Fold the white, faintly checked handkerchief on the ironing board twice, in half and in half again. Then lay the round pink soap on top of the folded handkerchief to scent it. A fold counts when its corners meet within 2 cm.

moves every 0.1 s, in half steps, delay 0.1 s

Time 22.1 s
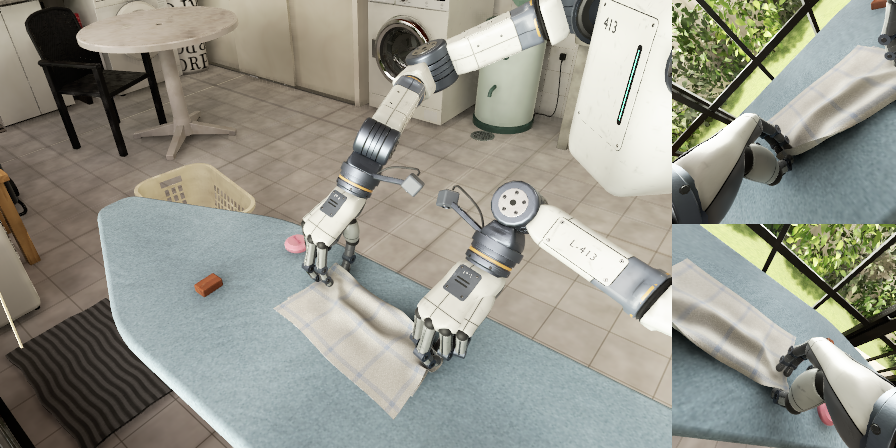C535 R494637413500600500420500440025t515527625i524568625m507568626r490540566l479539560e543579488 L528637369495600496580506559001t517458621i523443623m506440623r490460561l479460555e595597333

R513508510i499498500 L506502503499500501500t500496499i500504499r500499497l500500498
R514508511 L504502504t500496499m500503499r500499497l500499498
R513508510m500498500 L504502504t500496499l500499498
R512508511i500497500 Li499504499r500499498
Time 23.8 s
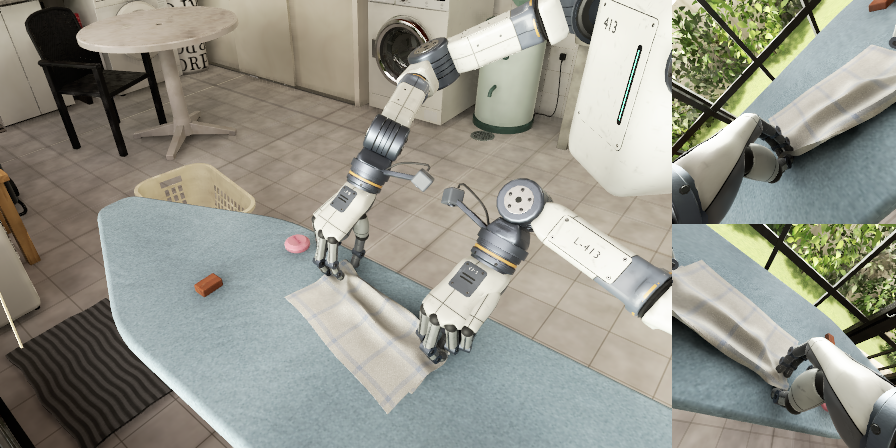C535 R498637416500600500420500440023t515527625i524565625m507566625r490540566l479539560e544580492 L530637370495600496580506559000t516457622i523444625m506444624r490458556l478458551e595597333

Ri499500500 L504494504503500497500t499513502i500491501m500492502
L506494505503500497500i500494501r500500502l500500504
L509496505t500507501i500494500m500494501r500500502
L510496507r500500502
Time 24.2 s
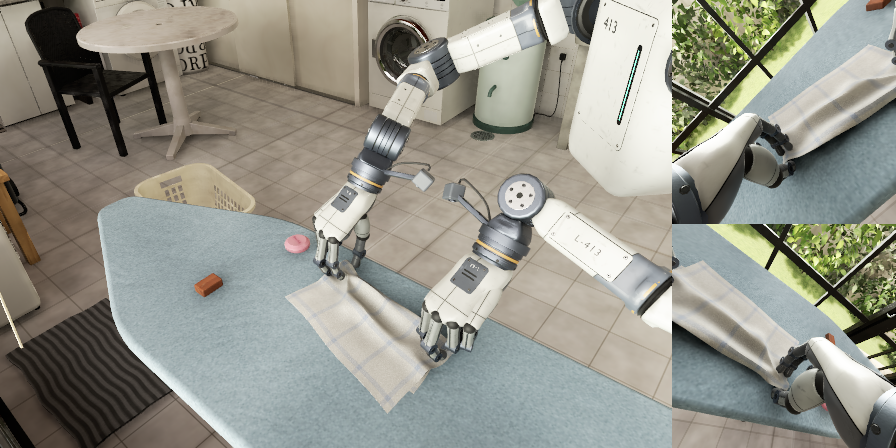C535 R498637416500600500420500440023t515527625i523565625m507566625r490540566l479539560e545580492 L531636371497600498580503559017t515469624i523437626m506437625r490460563l479460558e595597333

Rm500501501 L510494507t500502500r500500502
Ri500500501 L506488505r500500502
L501484501
Ri500501501 L493484496
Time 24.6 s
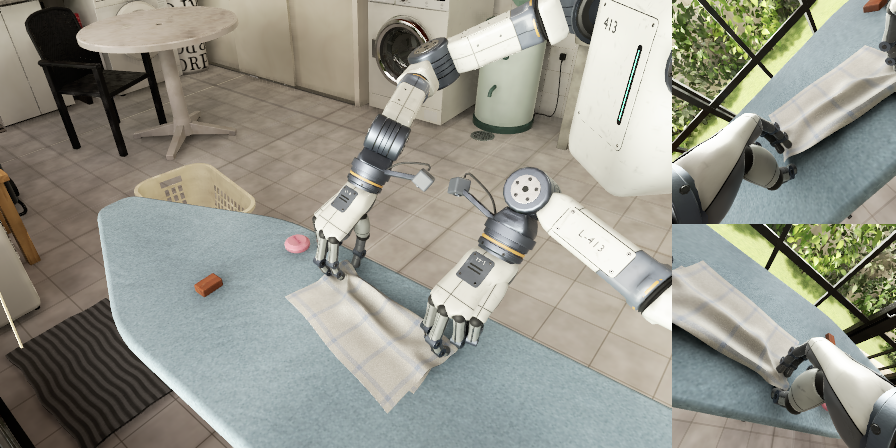C535 R498637416500600500420500440023t515527625i523565625m507566625r490540566l479539560e545580492 L533634372497600498580503559024t515472624i524434625m506434626r490460565l479461559e595598333

Rm499500501 L488488492
Ri501501500 L493494493
L496498496
Ri501502500
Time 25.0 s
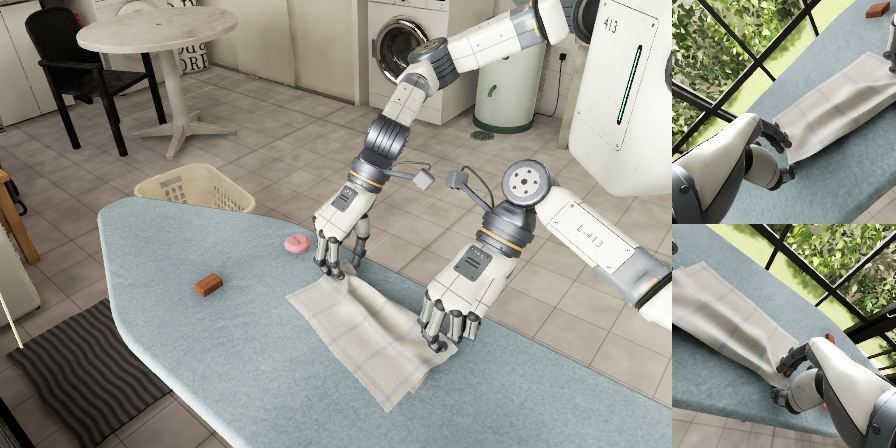C535 R498637416500600500420500440023t515527625i523565626m506566626r490540566l479539560e545580492 L532631371497600498580503559024t515472624i524433625m506434626r490460566l479461559e594597333

Rm500501500
Ri500502500 L496502502
L484504502
L477508501e483500506
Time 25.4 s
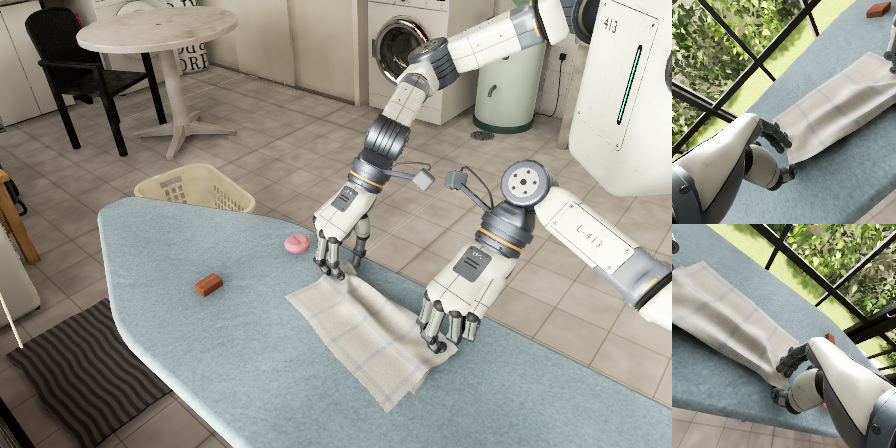C535 R498637416500600500420500440024t515527625i524566625m506566625r490540566l479539560e545580492 L531631371497600498580503559024t515472624i524433625m506434626r490460566l479461559e594597333

Rm501500501 L486514500e490498502
L496518502
L500520500
L500518500
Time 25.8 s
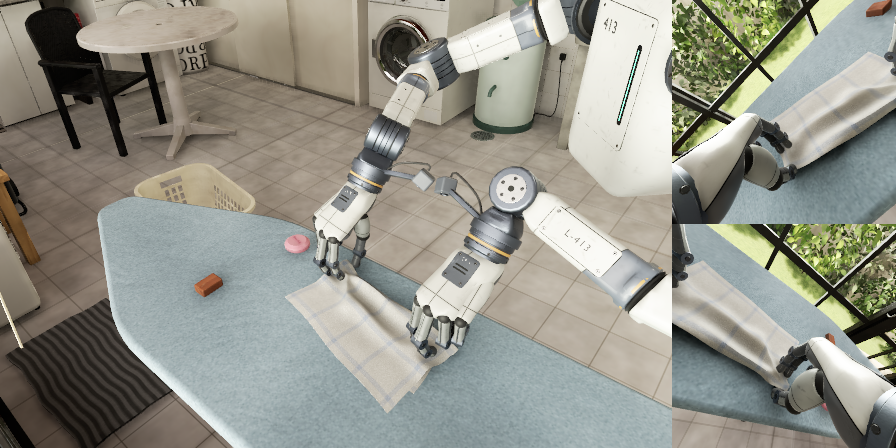C535 R498637416500600500420500440024t515527625i524566625m506566625r490540566l479539560e544580492 L528634371497600498580503559024t515472624i524433625m506434626r490460566l479461559e592597333

L500516500
Rm500501500 L500512500
hold
L500508500500500497500m501500500
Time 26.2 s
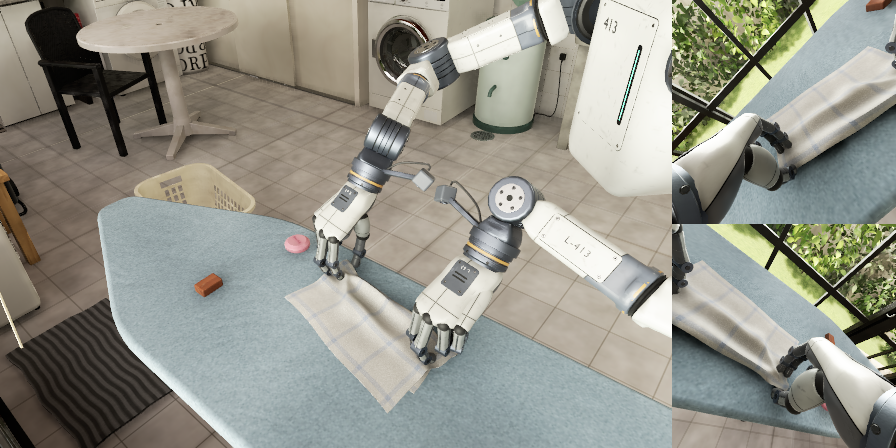C535 R498637416500600500420500440024t515527625i524567625m507567625r490540566l479539560e544580492 L528637371497600498580504559024t515473624i524434625m506434625r490460566l479461559e593598334

hold
hold
hold
R501498501 Lm500499500
R504490501500500500500t500503500i500497501m500497501
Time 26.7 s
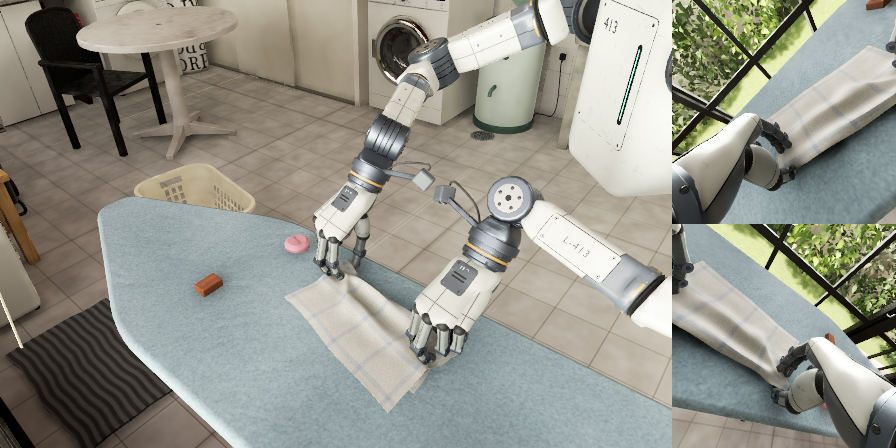C535 R498637416500600500420500440024t515527625i524567625m507567625r490540566l479539560e545580492 L528637371498600498580503560023t515473624i524434625m507434625r490460566l479461559e593598334

R503484500497500503500t500506499i500497500m500498500l500500499
R499484499497500503500t501512497i499494498m500495498r500500497l501500497
R500496497497500503500t500501500i500498499m500498499r500500501l501500500
R500508497497500503500m500499500r500500501l500500501
